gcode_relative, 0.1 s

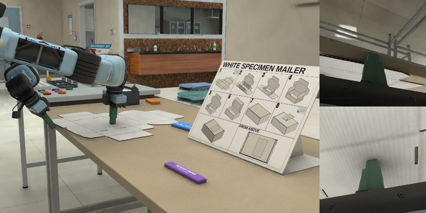R 592 -46 16, 0 17 -99, 5 -98 -17, 0. L 389 90 -1, 57 2 -82, -5 100 0, 0. Base. Camera -55 -1355 331, 55 82 -17, 83 -56 0

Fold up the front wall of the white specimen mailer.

T2 G91 G1 X-0.1 Y-0.1 Z4.5
